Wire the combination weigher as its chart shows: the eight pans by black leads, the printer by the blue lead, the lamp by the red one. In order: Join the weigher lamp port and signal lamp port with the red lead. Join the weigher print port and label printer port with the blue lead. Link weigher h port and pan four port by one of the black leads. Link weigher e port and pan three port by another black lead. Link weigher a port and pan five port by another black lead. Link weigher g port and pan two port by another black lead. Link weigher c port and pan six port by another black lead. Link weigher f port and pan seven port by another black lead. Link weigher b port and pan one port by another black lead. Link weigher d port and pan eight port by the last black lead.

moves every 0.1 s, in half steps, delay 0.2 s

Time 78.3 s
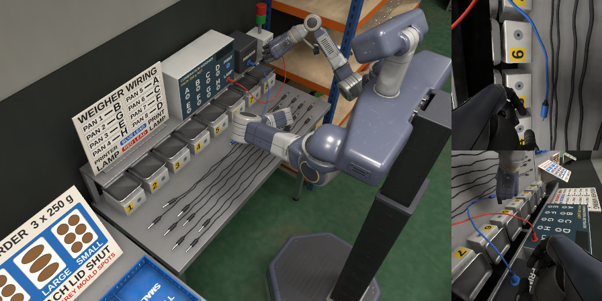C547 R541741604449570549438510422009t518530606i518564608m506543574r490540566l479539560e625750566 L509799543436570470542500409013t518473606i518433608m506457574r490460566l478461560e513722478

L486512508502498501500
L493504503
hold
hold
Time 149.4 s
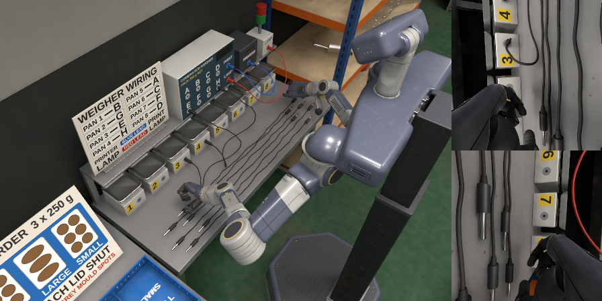C547 R578802617503571571400500505013t517527606i517567608m506544574r490540566l479539559e632778513 L457803461432571480529500404013t517473607i518433608m506457574r490460566l478461559e508726379

R500516500 L502514501
R500524500 L503522502500498500500
R499530502500502500500 L501526503500496500500i500501500
R498524503500512500500 L496522510500488500500
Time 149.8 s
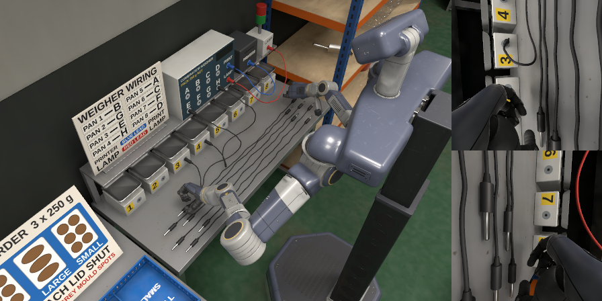C547 R579804617504571571400500506013t517527606i517567608m506544574r490540566l479539559e632778512 L457804461433571480529500404013t517473607i518433608m506457574r490460566l478461559e508727379

R496514502500520500500 L490512515502480501500t500499499i500501499
R494506501500526500500t500503499i500497499m500500499r500500499 L488504516500474500500t500499500i500501500
R493502500500528500500t501500500i500499500m500500501r500499500 L487500518499472502500i500501500
R493502500500526500500t501503499i501497499m500499500r500500499 L490502515499474502500t500497499i500503499m500500499r500500499e487524544
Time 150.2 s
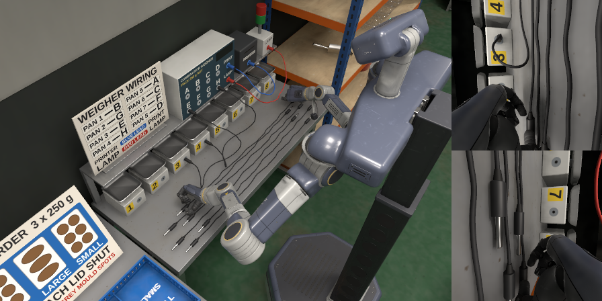C547 R578809618510571570401500514013t517527606i517567608m506544574r490540566l479539559e631778512 L455809463435571474537500407013t517473606i518434608m506457574r490460566l478461559e508734383

R494504501502522501500t500499501i500500501m500500501r500500501 L494504510500480500500t501495498i501505498m500500497r500500497l501500498
R499506502502512501500t500502500i500498500m500500499r500501500 L496506507500488500500t500499500i500501500m500500501r500500501l501500501
R501506498t500499501i500500501m499500500r500500501 L501506503t500501501i500498501r500500501
R504506498 L502504501m500500502
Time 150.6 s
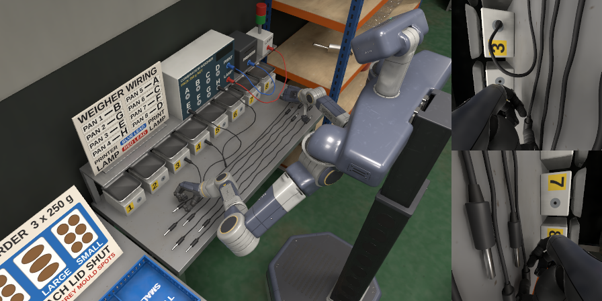C547 R577810618523571567406500533010t518529606i518565607m507543574r490540565l479539559e631778512 L453810465441571462554500416008t517470606i518436607m507457573r490460565l478461559e505739392

Ri500501500m500500501 Lt500502501i499497501
hold
Rt500503500i500496500 Lt501498501i500502501
Rt500504500 Lt501496501i500503501
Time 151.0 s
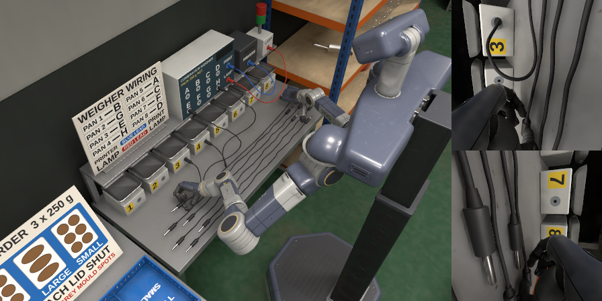C547 R577810618524570567406499534010t517529606i518565608m506543574r490540566l479539559e631778512 L453811466441571460556500417008t517470606i518436607m507457574r490460566l479461560e505740393

Ri501495500 Li501504501
Rt501503500i501495500 Lt501496500i501504500
L502502497i501504500
R502498497i500495500 L503498495i500504500
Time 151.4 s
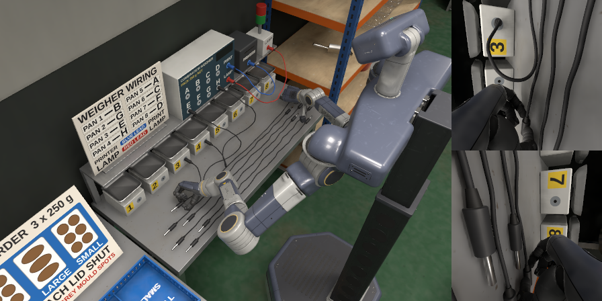C547 R577810618524570567406499534006t517532606i518563608m506543574r490540566l479539559e631778512 L453810466441571461556500417005t517468606i518438607m507457574r490460566l479461560e505740393

R503490495t500500499i500498499r500500499 L505488496t501500499i500502499l500500499
R506476494t501506496i501493496m500500497r500500497l500501498 L508474498t501494496i501507496m500500497r500500497l500500498
R507464493t501510495i502492495l501500497 L510464499t501491494i502508495l500500497
R505468492t501505498i501496498m500500497r500500497l501501497 L508468498t501495497i501504498m500500497r500500497
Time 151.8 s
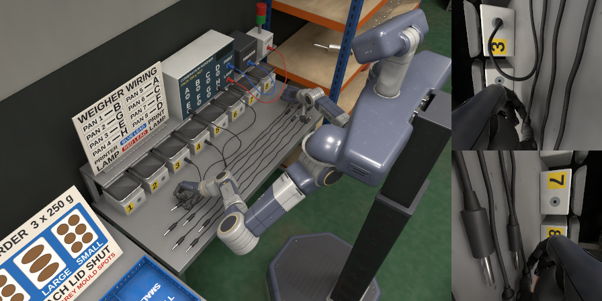C547 R577810618524571567406500534004t518533606i518559608m506543574r490540566l479539559e631778512 L453810466442571460556500417003t517467607i518440608m507457574r490460566l479461560e505740393

R503478495t501507497i501494498m500500497r500500497l501501498 L505478496t501494497i501505498m500500497r500500497l501500498
R503488499m500500497r500500497l501500498 L503488499m500500497r500500497l501499498
Rm500500497r500500497l500500498 Lm500500497r500500497l501499498
Lt500493497i500506498m500500497r500500497l500500498
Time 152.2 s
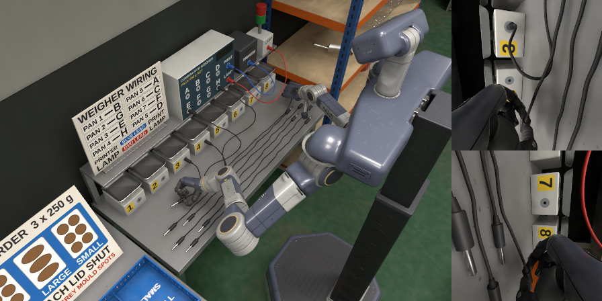C547 R577804616524571567406500534003t518534606i519559607m506544571r490540562l479540556e631778511 L454803465442571461556500417002t518466606i519441607m507457571r490460562l479460557e505737391

Rm500500497r500501497l500500498 Lm500500497l500500498
Li501506498m500500497r500499497l500500498
Rm500500497r500501498l500501498 Le518526495
Lm500499498l500499498e542554489
